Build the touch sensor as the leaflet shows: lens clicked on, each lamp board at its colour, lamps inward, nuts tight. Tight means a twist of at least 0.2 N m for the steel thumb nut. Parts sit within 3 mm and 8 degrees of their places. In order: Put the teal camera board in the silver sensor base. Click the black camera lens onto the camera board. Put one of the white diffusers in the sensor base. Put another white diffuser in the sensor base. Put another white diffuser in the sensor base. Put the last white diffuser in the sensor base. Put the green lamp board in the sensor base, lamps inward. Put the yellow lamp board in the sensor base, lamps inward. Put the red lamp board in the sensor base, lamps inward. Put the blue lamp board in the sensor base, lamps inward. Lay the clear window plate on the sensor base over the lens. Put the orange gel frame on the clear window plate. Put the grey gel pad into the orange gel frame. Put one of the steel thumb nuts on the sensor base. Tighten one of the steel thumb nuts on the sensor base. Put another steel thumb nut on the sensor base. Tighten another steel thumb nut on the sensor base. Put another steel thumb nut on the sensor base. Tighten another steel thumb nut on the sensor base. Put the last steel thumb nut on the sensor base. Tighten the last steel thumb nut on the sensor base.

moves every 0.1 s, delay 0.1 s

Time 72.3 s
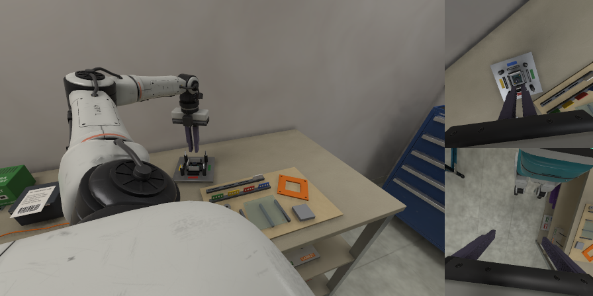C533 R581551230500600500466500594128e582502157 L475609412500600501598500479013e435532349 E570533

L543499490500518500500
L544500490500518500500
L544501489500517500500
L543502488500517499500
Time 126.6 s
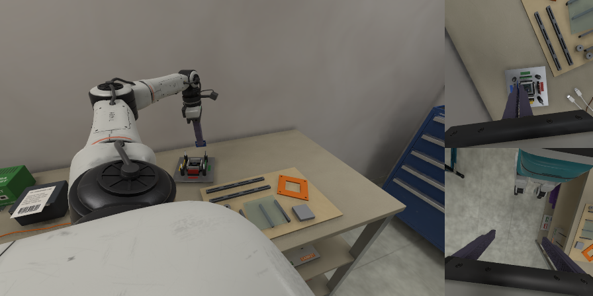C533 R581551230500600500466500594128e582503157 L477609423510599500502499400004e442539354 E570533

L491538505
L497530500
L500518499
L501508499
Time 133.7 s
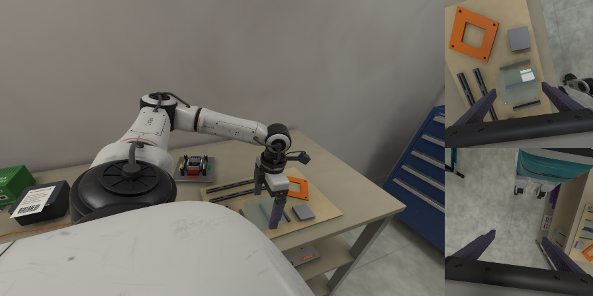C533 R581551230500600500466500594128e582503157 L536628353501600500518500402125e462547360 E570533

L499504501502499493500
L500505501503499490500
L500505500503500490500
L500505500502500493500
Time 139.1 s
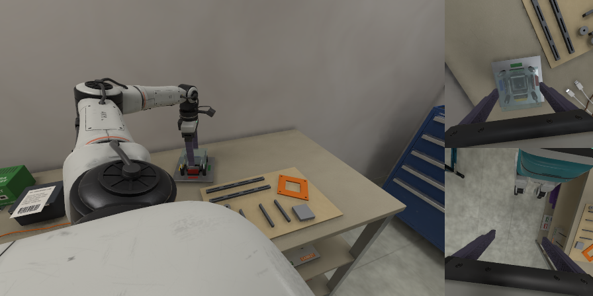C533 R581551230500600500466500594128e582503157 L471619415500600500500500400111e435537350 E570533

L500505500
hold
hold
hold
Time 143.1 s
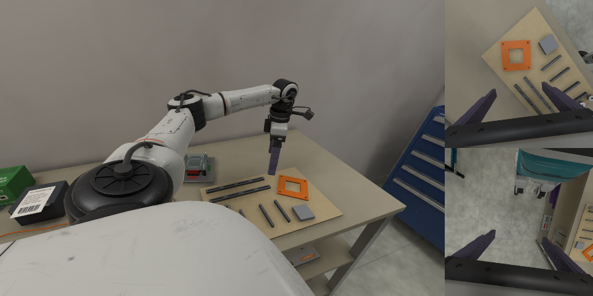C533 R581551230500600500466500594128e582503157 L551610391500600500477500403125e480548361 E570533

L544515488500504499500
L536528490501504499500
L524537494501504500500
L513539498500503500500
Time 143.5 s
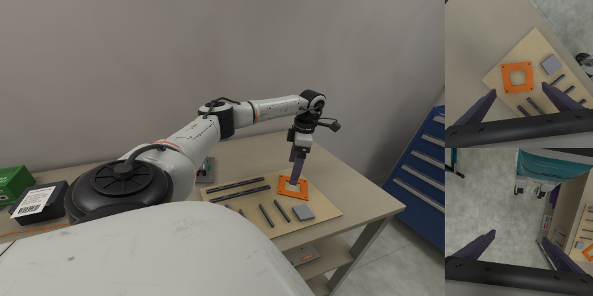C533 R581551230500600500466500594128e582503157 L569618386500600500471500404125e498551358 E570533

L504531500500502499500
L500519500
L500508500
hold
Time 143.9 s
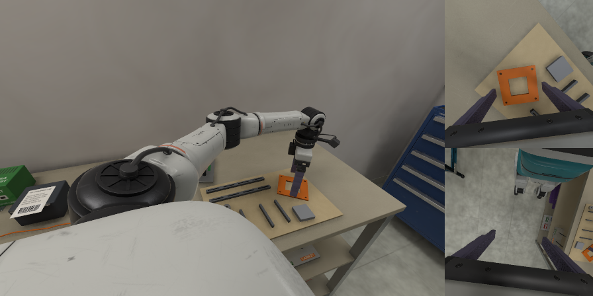C533 R581551230500600500466500594128e582503157 L571630386500600500468500405125e502556356 E570533

hold
hold
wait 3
L501506500
L502511501
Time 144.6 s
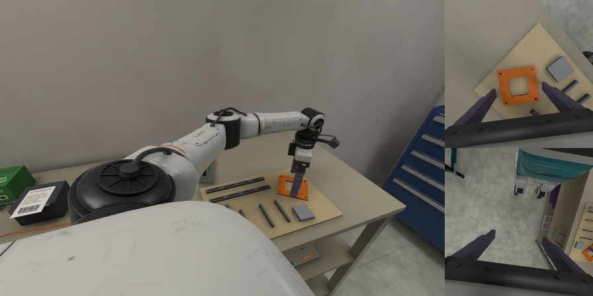C533 R581551230500600500466500594128e582503157 L571630386500600500468500405125e502556356 E570533

L503512501
L502510501
L501506501
L500502500
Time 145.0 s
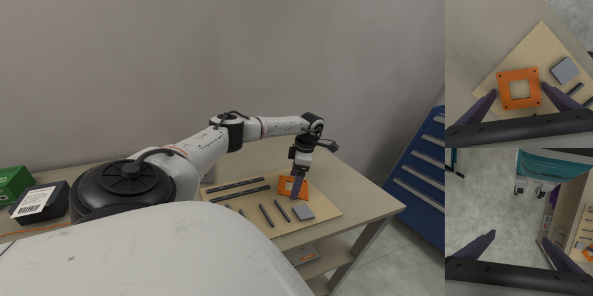C533 R581551230500600500466500594128e582503157 L572635386500600500468500405125e504558355 E570533

hold
L500500500500499500460
L501500500500499500460
L501500499500500500460
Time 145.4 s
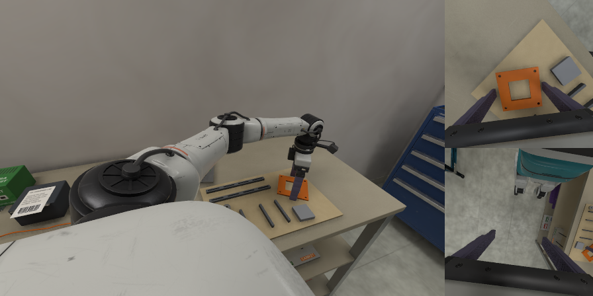C533 R581551230500600500466500594128e582503157 L572635386500600500469500405125e504558355 E570533

L500500500
L499500500500500500460
L499500500500500500490
L500500500500500500490
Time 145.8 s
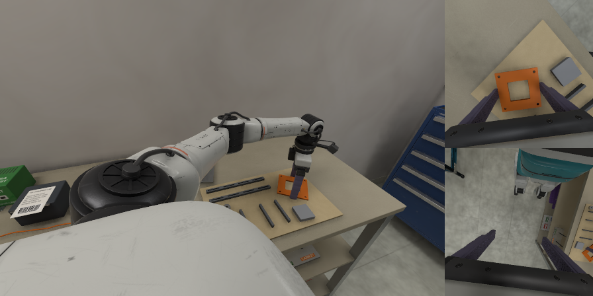C533 R581551230500600500466500594128e582503157 L572635386500600500469500405111e504558355 E570533

L500500500500500500490
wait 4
L501494500
L500486500
L499474500
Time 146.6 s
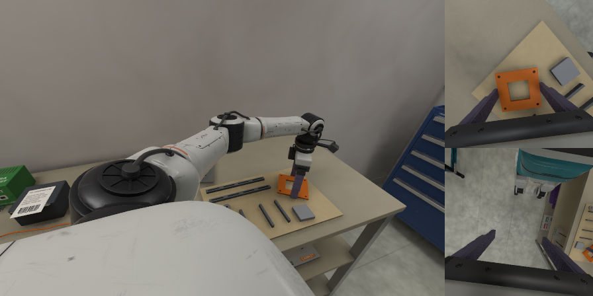C533 R581551230500600500466500594128e582503157 L572633386500600500469500405111e504558355 E570533

L496463500500499500500
L489457502500497500500
L479458504500497501500
L466468508499497501500
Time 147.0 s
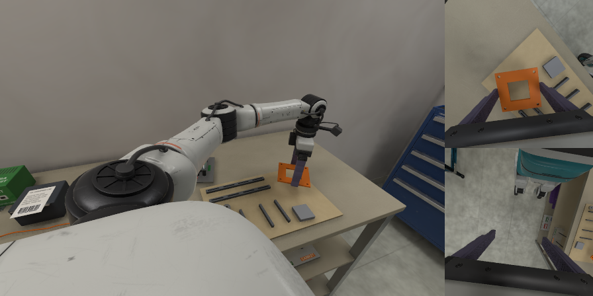C533 R581551230500600500466500594128e582503157 L568617387500600500472501404111e500552357 E570533

L456481512499496500500
L452491513499496500500
L451497513500496500500
L452499514500496500500
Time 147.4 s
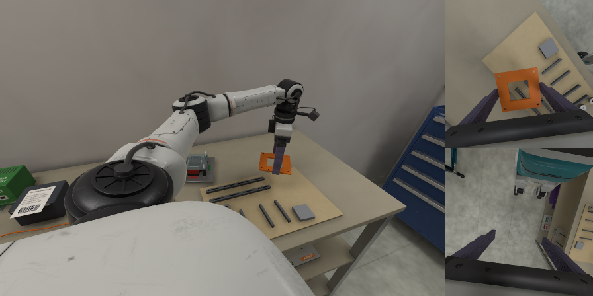C533 R581551230500600500466500594128e582503157 L549609392501600500477500403111e483548361 E570533

L452499515499496501500
L453499513499496501500
L454499513500496500500
L453499513500497500500
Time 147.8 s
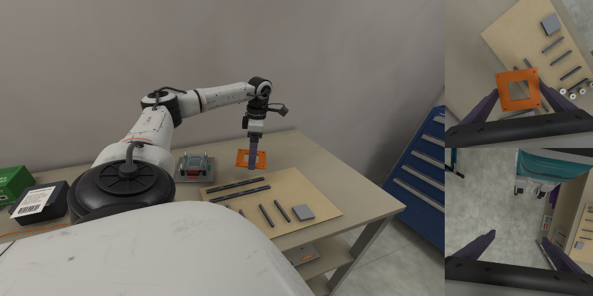C533 R581551230500600500466500594128e582503157 L528609398500600500483500401111e465546361 E570533

L451499514500497501500
L450499515500496501500
L449499515500496500500
L449500514500496500500
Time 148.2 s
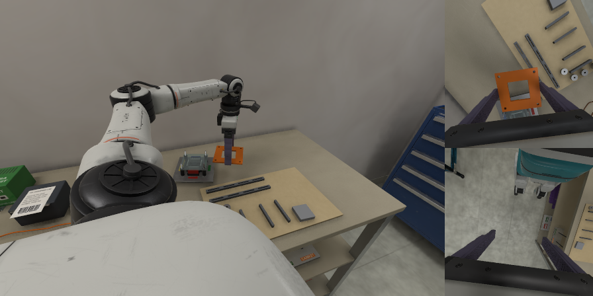C533 R581551230500600500466500594128e582503157 L506609405500600500488500401111e450541357 E570533

L450500513500496500500e476494489
L450500514500496501500e479498489
L451502515500496501500
L457510512500496500500
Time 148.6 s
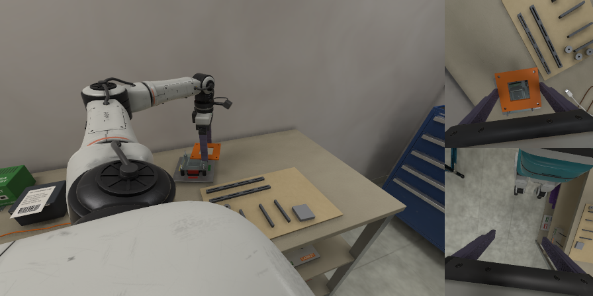C533 R581551230500600500466500594128e582503157 L483609411500600500494500400111e439538352 E570533

L466519508500497500500
L481519504
L494515502500499501500
L499508500
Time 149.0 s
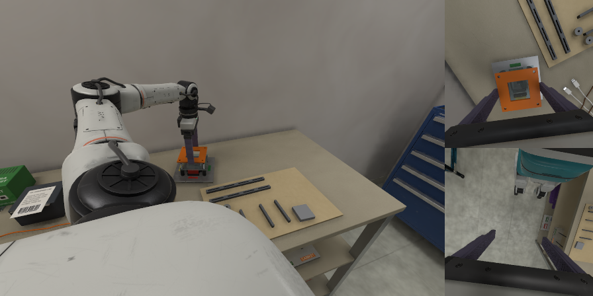C533 R581551230500600500466500594128e582503157 L471616414500600500498500400111e435537349 E570533

hold
L500499500
hold
hold
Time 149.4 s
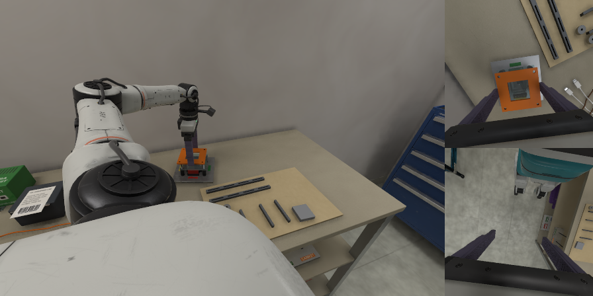C533 R581551230500600500466500594128e582503157 L471618414499600500499500400111e435537350 E570533

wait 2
L502499501
L504499502500499499500
L503499502
hold
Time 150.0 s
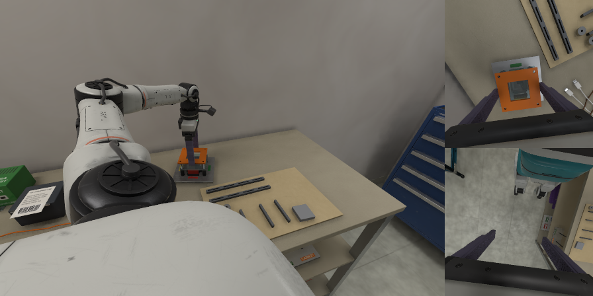C533 R581551230500600500466500594128e582503157 L472617415500600500499500400111e436538350 E570533

hold
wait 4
L500502499
L500504499500501500500
L500505500
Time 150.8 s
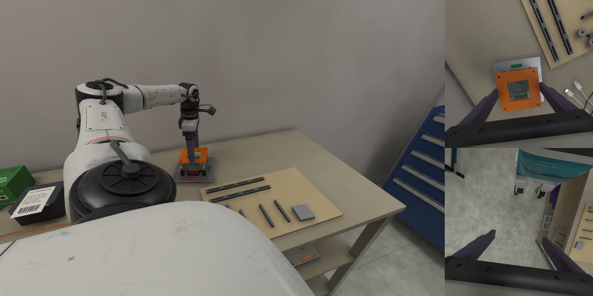C533 R581551230500600500466500594128e582503157 L472618415500600500500500400111e436538350 E570533

L500505500
L500503500
hold
hold
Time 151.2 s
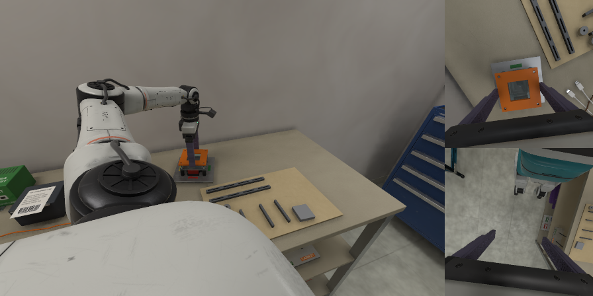C533 R581551230500600500466500594128e582503157 L472620415500600500499500400111e436538350 E570533

L500500500
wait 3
L500505500
L500510500
L500510500
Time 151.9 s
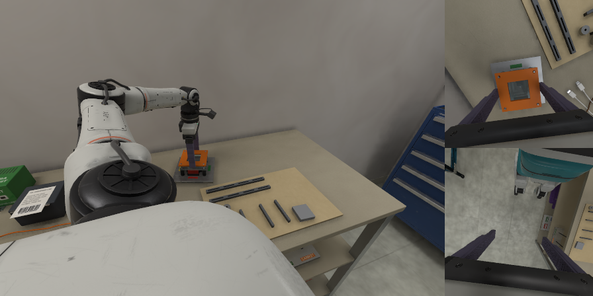C533 R581551230500600500466500594128e582503157 L472621415500600500499500400111e436538351 E570533

L501509500
L501505500
L500501500500500500514
L500501500500500500511
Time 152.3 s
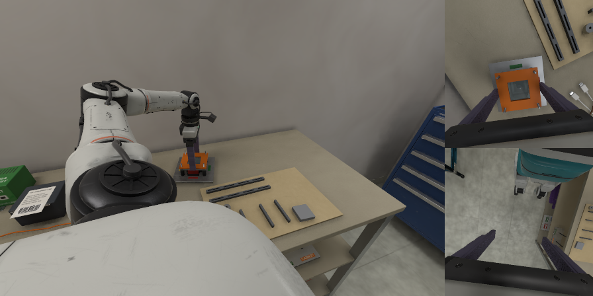C533 R581551230500600500466500594128e582503157 L472624415500600500499500400111e437538351 E570533

hold
hold
L500499500
L500493501
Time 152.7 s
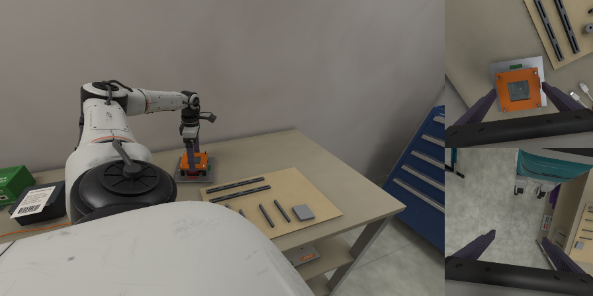C533 R581551230500600500466500594128e582503157 L472624415500600500499500400123e437538351 E570533

L501484501500500500460
L506471497500499500460
L514463491500498500465
L528473482500498501500
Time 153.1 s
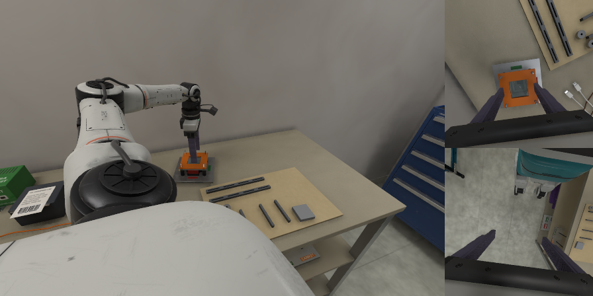C533 R581551230500600500466500594128e582503157 L474615414501600500500500400082e436537350 E570533

L541488475500497501500e503503502
L547498472500497500500e507507505
L547501473499497499500
L548501472499497499500
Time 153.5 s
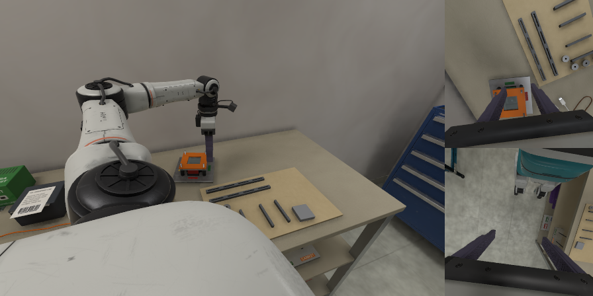C533 R581552230500600500466500594128e582503157 L492610403500600501504501400067e437538351 E570533

L549501471500497500500
L548501471500497500500
L547501471499497500500
L546499470499497499500
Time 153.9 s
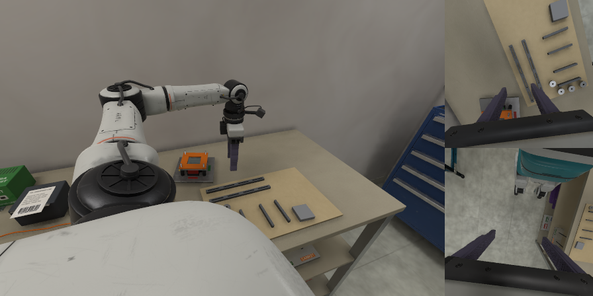C533 R581552230500600500466500594128e582503157 L513610390500600500509500400067e445540355 E570533

L545498470500497499500
L544498470500498500500
L545499471499497500500
L546499472500497500500
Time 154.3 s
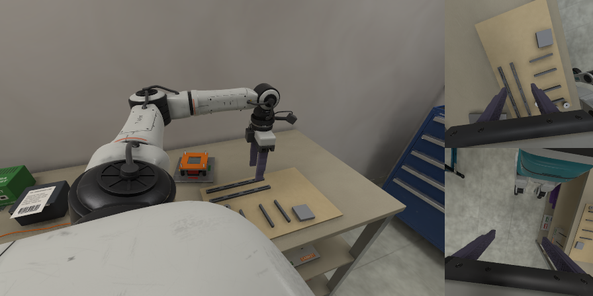C533 R581551230500600500466500594128e582503157 L533609377500600500513500401067e458544360 E570533

L546499472500497499500
L547499472500497499500
L547502473500497500500e546505499
L544512475500497500500
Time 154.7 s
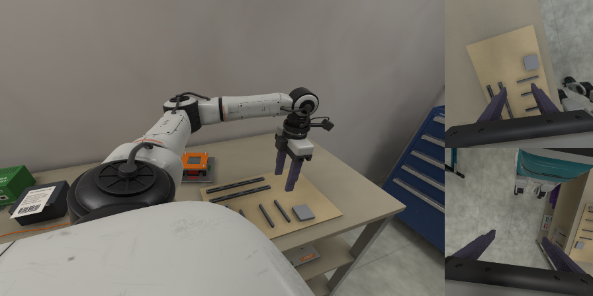C533 R581551230500600500466500594128e582503157 L554609364500600500518500402067e477549361 E570533

L538523477500497499500
L526534483500498499500
L515540491500498499500
L507533496
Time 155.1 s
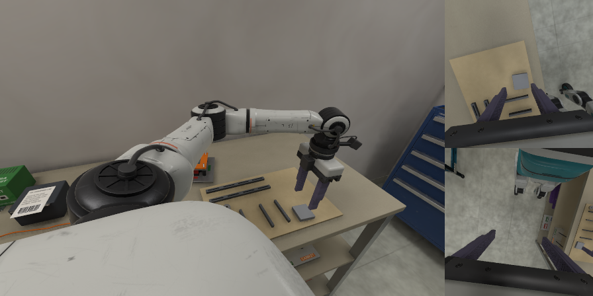C533 R581551230500600500466500594128e582503157 L569621355500600500522500402067e493553359 E570533

L503522498
L501510499
hold
L500500500
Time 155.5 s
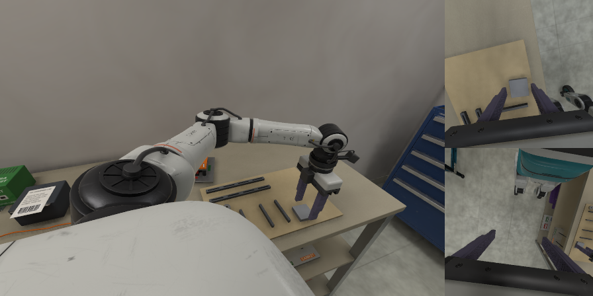C533 R581551230500600500466500594128e582503157 L570629355500600500523500403067e495556358 E570533

hold
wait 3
L499504500
L499508500
L500510500
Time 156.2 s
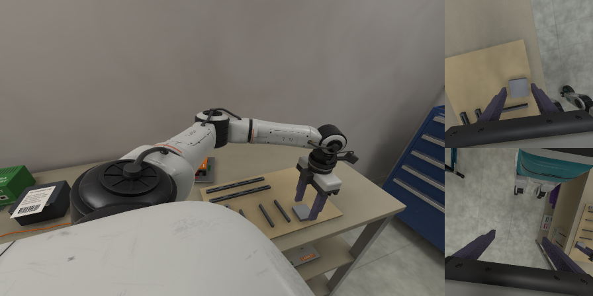C533 R581551230500600500466500594128e582503157 L570630355500600500523500403067e495557358 E570533

L501510500
L501506500
hold
hold
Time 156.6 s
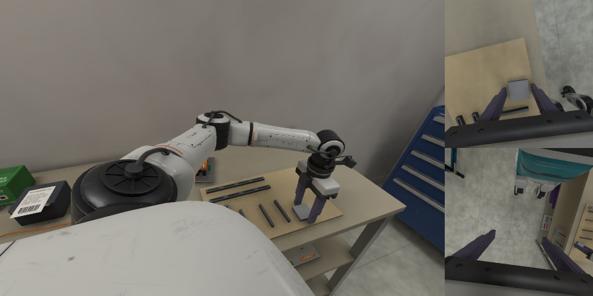C533 R581551230500600500466500594128e582503157 L570633355500600500523500403067e495558358 E570533

L500500500500500500460
L500500500500500500460
L500500500500500500460
L500500500500500500460
L500500500500500500490
L500500500500500500490
L500500500500500500490
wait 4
L499494500
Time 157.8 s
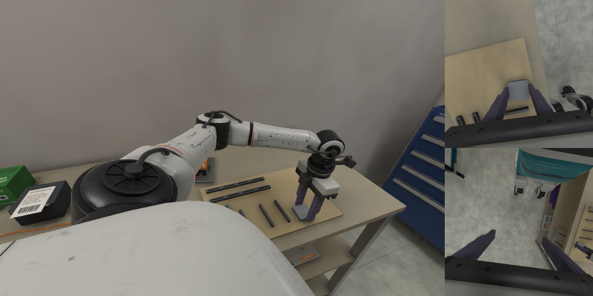C533 R581551230500600500466500594128e582503157 L570633355500600500523500403053e495558358 E570533

L499485500
L499471500
L496460501
L489456507500502501500
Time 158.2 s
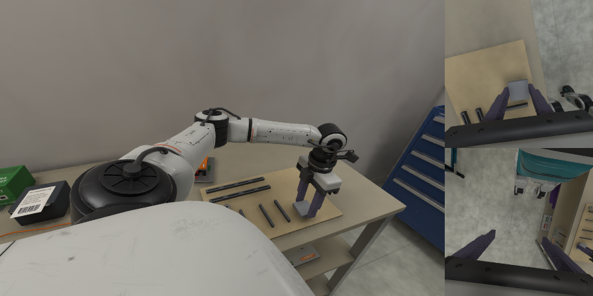C533 R581551230500600500466500594128e582503157 L570626354501600500523500403053e494556358 E570533

L480459514500503501500
L469470520500503500500
L461482522499503500500
L457492524499502501500
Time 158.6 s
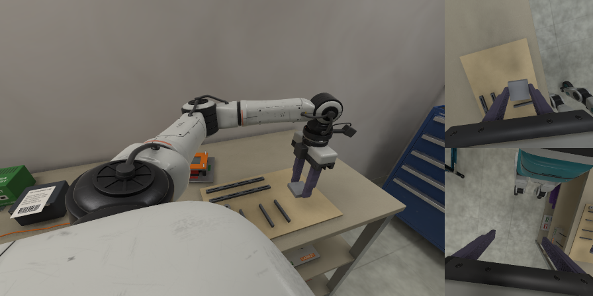C533 R581551230500600500466500594128e582503157 L561609360501600500519500402053e486550361 E570533

L455497525500502501500
L455499524500503501500
L455499525500503500500
L456498527500503500500
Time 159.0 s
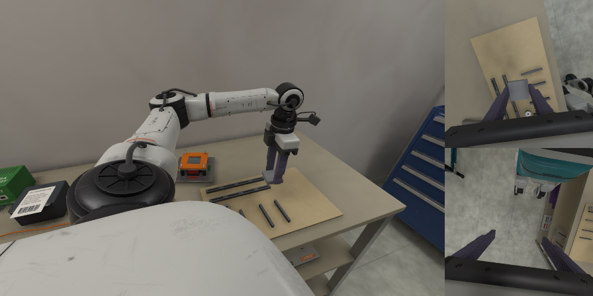C533 R581551230500600500466500594128e582503157 L541607371500600500515500401053e467546361 E570533

L456498527500503501500
L456499527500502501500
L456500527500502500500
L456501528500503500500
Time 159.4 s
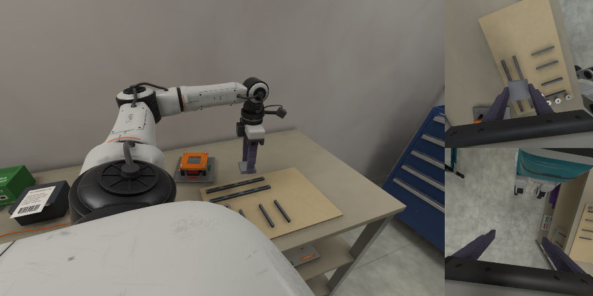C533 R581551230500600500466500594128e582503157 L522606383500600500511500401053e451542358 E570533

L455500528500503501500e475495489
L455500528501503501500
L456500528
L455500528500502501500
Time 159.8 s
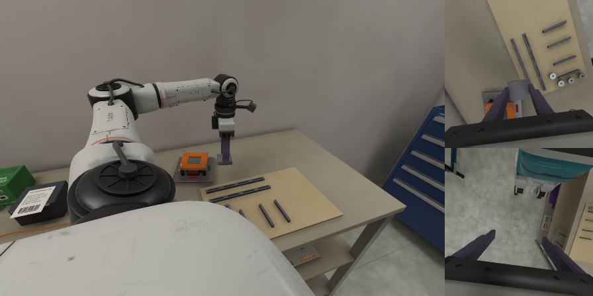C533 R581551230500600500466500594128e582503157 L502606396500600500506500400053e440539353 E570533

L456500528500503500500
L457502528501503500500
L459505526501503501500
L468515520
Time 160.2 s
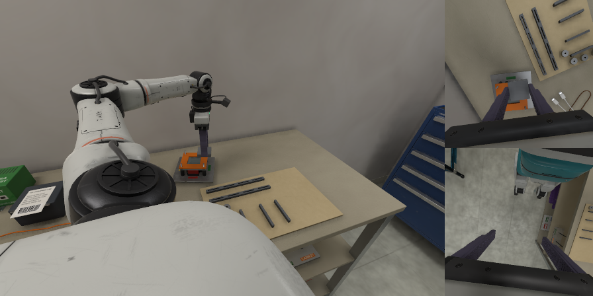C533 R581551230500600500466500594128e582503157 L482607408500600500503500400053e435537350 E570533

L478525513500502500500
L489524507e501505501
L496517503
L500509501
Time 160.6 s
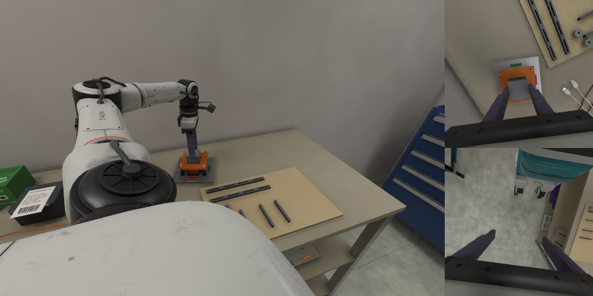C533 R581551230500600500466500594128e582503157 L471616415500600499499499400053e435537350 E570533

hold
hold
hold
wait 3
L502504500502500498500
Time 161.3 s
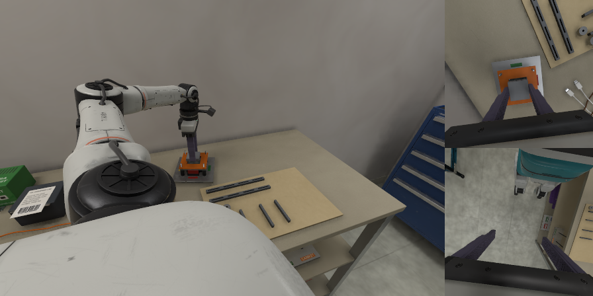C533 R581551230500600500466500594128e582503157 L471618415500600500500500400053e435538350 E570533

L503508501504501496500
L501507500504501496500
L499504500503500497500
L499502500
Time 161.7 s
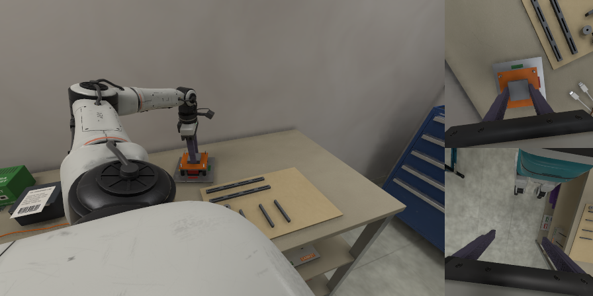C533 R581551230500600500466500594128e582503157 L472621415504600504499504400053e433537348 E570533

L499502500
L499502500
L498502499
L498502499499500501500
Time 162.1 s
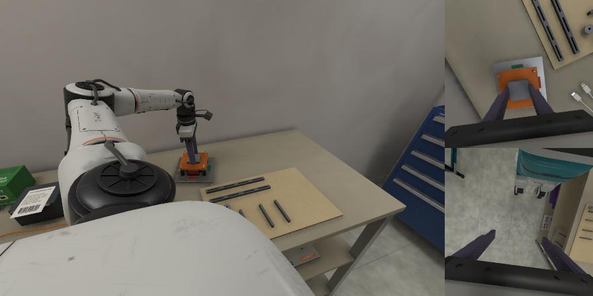C533 R581551230500600500466500594128e582503157 L472621415506600505499505400053e432537348 E570533

L499503499498500502500
L500503500497500503500
L500504500497500503500
L500505500498500503500
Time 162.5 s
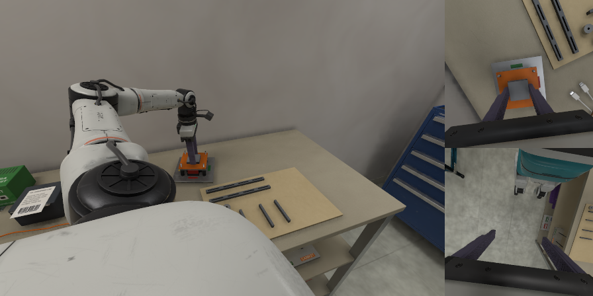C533 R581551230500600500466500594128e582503157 L471622415503600502499502400053e434538349 E570533

L500506500499500502500
hold
hold
hold
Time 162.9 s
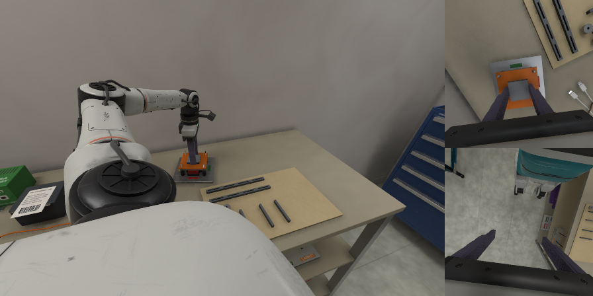C533 R581552230500600500466500594128e582503158 L472622415500600500499500400053e436538351 E570533

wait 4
L500506500500500500514
L500506500500500500509
hold
hold
L501503501500500500500
hold
L501500501
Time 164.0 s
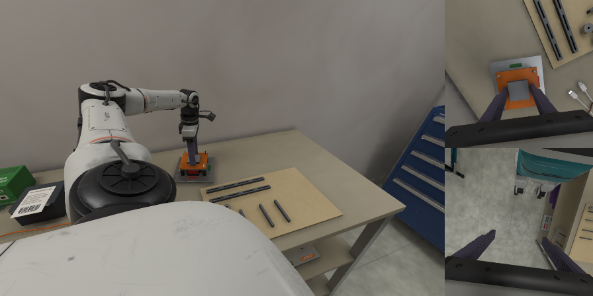C533 R581551230500600500466500594128e582503158 L471623415500600500499500400062e436538351 E570533

L500494501
L501484499500498500471
L503474495500493500500
L506472489500488500500
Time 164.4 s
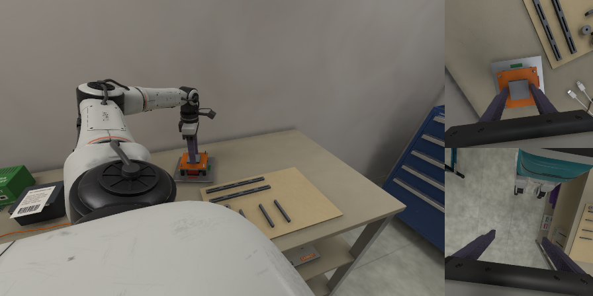C533 R581551230500600500466500594128e582503157 L472619415500600500500500400062e436538350 E570533

L510479483500485500500
L512487479500483500500e490498493
L514494476499482500500e492499494
L516499475499482500500e493500495
